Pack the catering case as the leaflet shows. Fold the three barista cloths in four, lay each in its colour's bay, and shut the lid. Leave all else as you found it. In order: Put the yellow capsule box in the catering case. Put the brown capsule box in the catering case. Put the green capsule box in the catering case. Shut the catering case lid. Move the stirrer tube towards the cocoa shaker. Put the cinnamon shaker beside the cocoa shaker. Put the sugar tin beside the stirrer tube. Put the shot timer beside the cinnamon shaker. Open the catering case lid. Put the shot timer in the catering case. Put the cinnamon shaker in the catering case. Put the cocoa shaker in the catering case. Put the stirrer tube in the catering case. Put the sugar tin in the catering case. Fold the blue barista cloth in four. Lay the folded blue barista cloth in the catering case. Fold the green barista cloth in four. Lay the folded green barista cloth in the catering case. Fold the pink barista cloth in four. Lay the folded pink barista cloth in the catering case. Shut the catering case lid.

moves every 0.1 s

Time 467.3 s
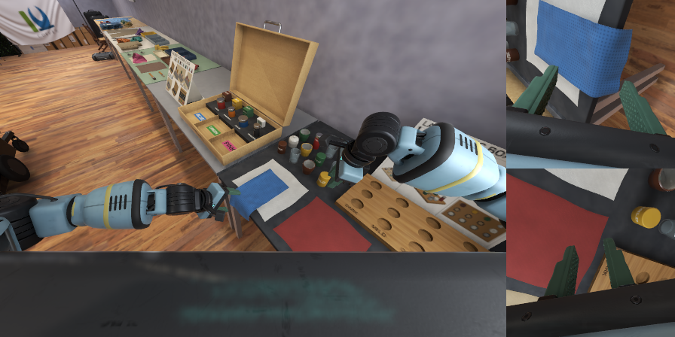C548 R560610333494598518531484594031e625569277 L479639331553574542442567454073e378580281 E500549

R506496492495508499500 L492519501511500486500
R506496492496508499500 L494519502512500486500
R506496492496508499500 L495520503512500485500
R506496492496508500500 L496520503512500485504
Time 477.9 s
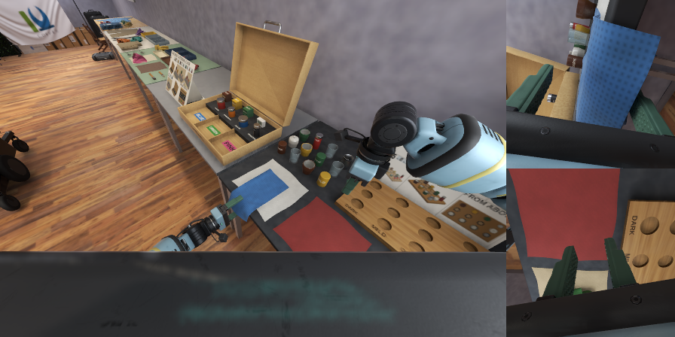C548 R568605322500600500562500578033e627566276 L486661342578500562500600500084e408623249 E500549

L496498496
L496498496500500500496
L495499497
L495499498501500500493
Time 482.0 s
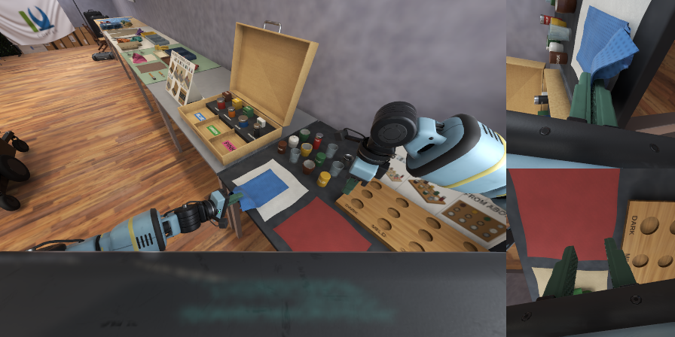C548 R568605322501600500562500578033e627566276 L487645342572537559471593477003e385601269 E500549

L506486505491501511500
L506486505491500511500
L507485505492500510500
L507483506492501510500
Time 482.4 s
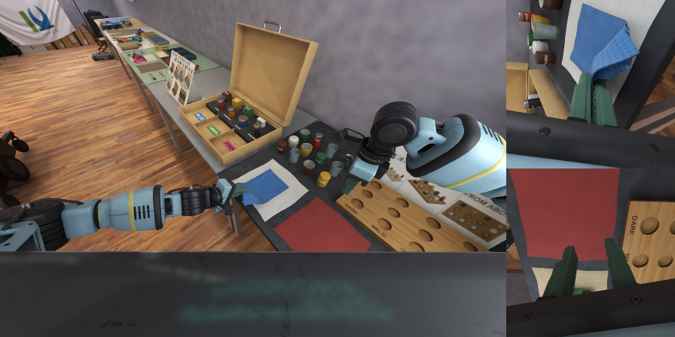C548 R568605322501600500562500578033e627566276 L489639344565555553457584466003e386585286 E500549

L507481506491501511500
L507479507491500511500
L507478506492500510500
L507478505492500510500
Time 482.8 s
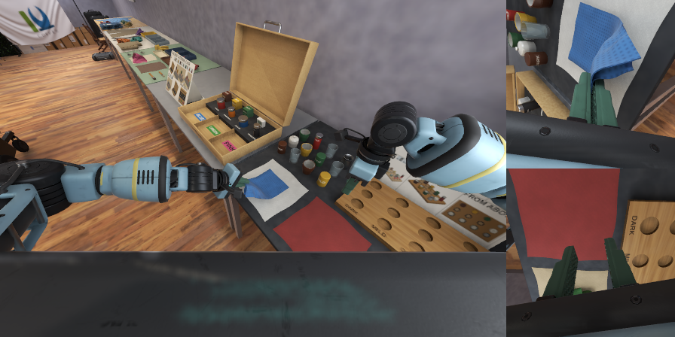C548 R568605322501600500562500578033e627566276 L492631346557569546446573457003e392567298 E500549

L507477505491500511500
L508476505491500511500e521468517
L508475505492500510500
L508475506492500510500
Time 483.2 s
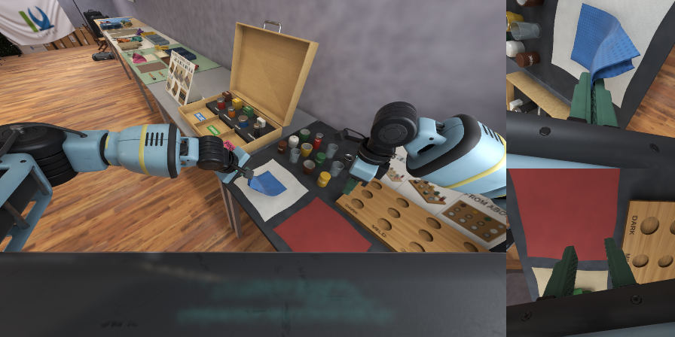C548 R568605322501600500562500578033e627566275 L495619349543583535435556448003e401553306 E500549

L508474506492500510500
L507475505491500510500
L506476504491500510500
L503477503492501510500
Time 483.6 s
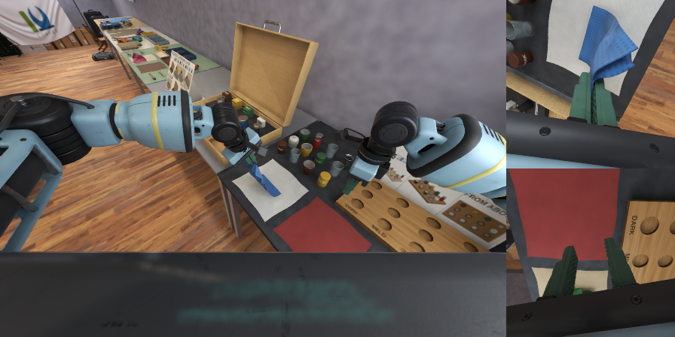C548 R568605322501600500562500578033e627566275 L498608351530593524428538442003e412543310 E500549

L500477501493503510500
L497477498494506509500
L494478496495508508500e509483500
L491480496496509508500
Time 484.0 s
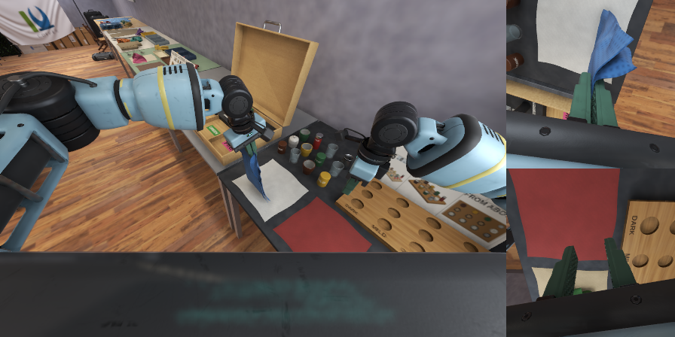C548 R568605322501600500562500578033e627566275 L497598350518597513419522446003e418536310 E500549

L489481496496510508500
L489481495496510508500
L488480494496510508500
L486482493495509508500
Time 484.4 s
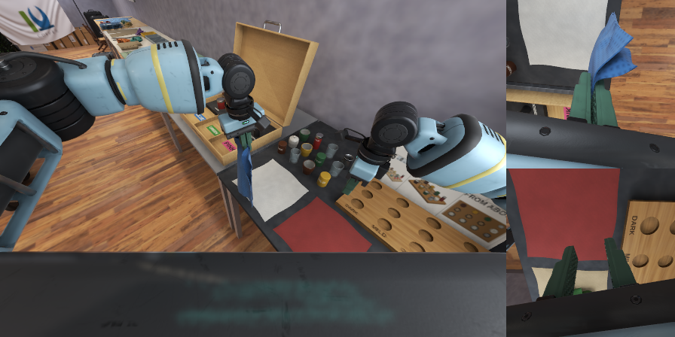C548 R568605322501600500562500578033e627566275 L492590348508600505410509458003e419531310 E500549

L484483493495509507500
L481485493497510505500
L478486494499512503500e484490494
L475488493500512501500e478491492
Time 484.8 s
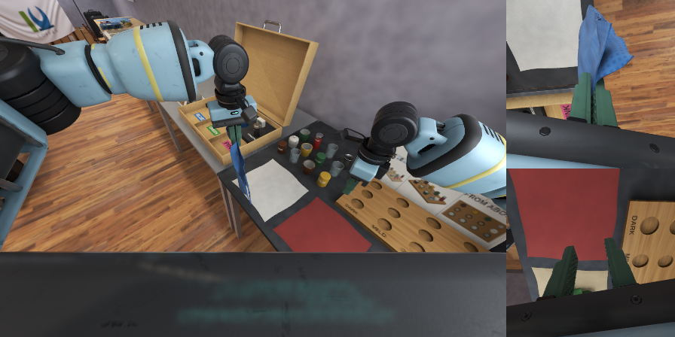C548 R568605322500600500562500578033e627566275 L484583345500600501404501473003e416527308 E500549

L473489492500512500500
L472490491499512500500
L472491491499512500500
L472490491500512500500
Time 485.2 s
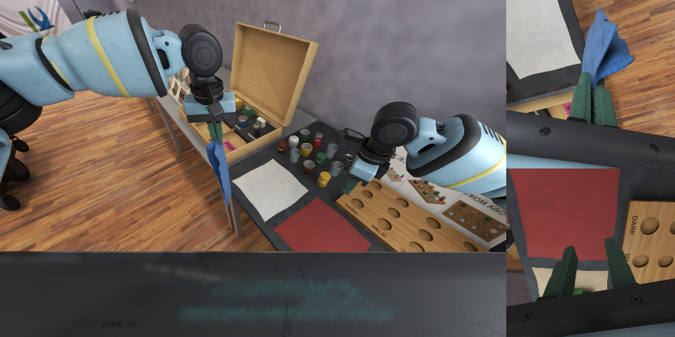C548 R568605322500600500562500578033e627566275 L472578342501600500400501491003e404525304 E500549

L472489491500512500500
L471490491500512501500e476496487
L473492492500511501500e478496487
L483495495500507500500
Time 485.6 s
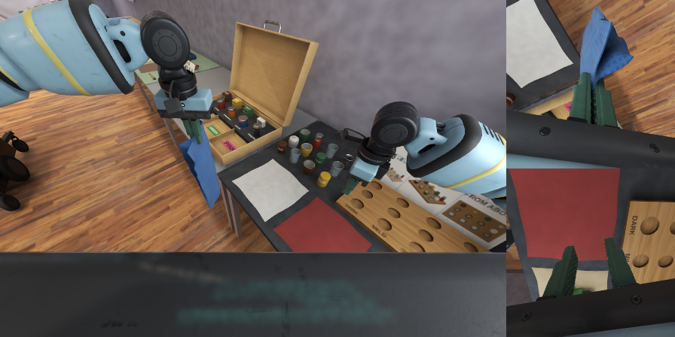C548 R568605322500600500562500578033e627566275 L461574338500600501400500507003e393524298 E500549

hold
hold
hold
hold
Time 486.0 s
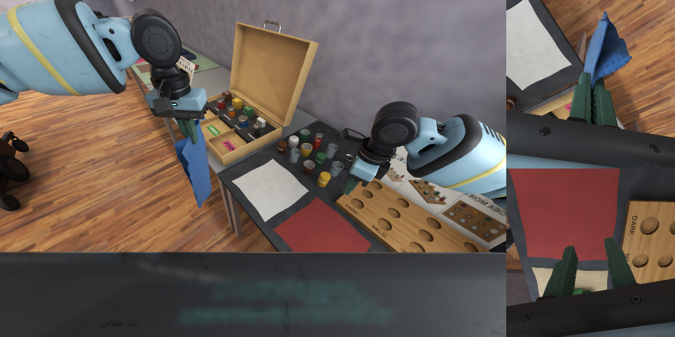C548 R568605322500600500562500578033e627566275 L458573337500600501401500511003e392524298 E500549

hold
hold
hold
hold
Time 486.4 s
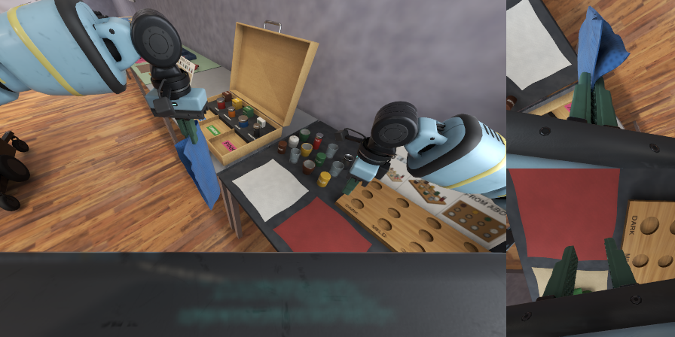C548 R568605322501600500562500578033e627566275 L458573337500600501401500510003e392524298 E500549

hold
hold
hold
hold
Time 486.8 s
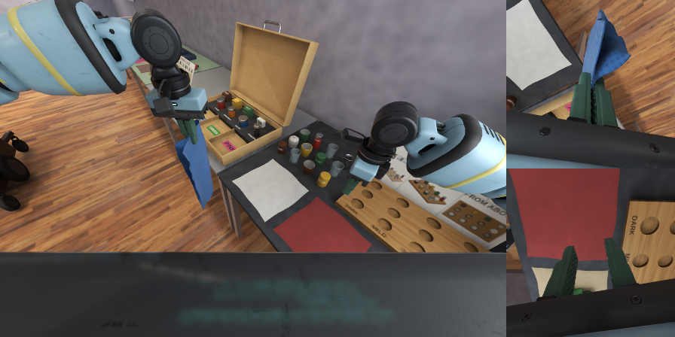C548 R568605322501600500562500578033e627566275 L458573337500600501401500510003e392524298 E500549

hold
hold
B501502499
B502505497
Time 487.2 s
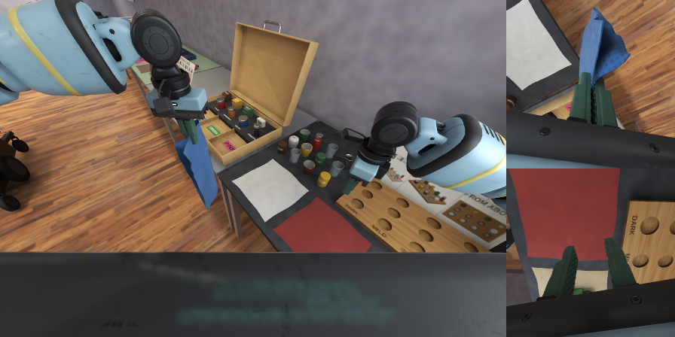C548 R568605322500600500562500578033e627566275 L458573337500600501401500510003e391524298 E500549

B503507496
B504508495
B505510494
B506511493
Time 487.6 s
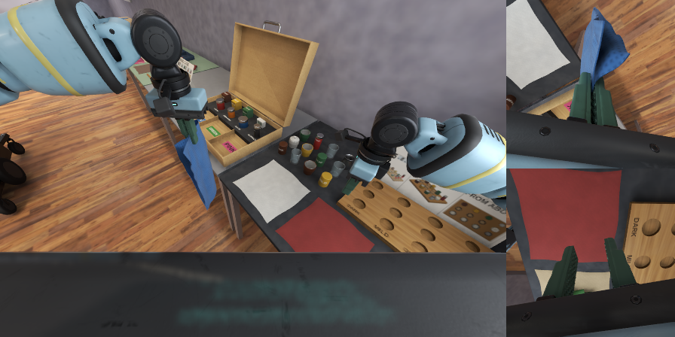C548 R568605322500600500562500578033e627566275 L458573337500600501401500510003e392524298 E500549

B507513492
B508515491
B509517490
B509519489
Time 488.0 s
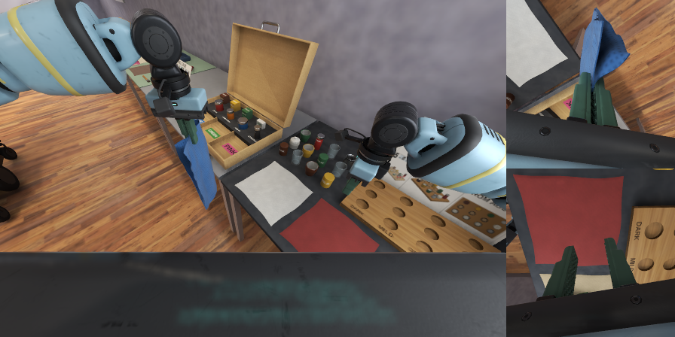C548 R568605322500600500562500578033e627566275 L458573337500600501401500510003e392524298 E500549

B510521488
B511522487
B512523486
B513525485
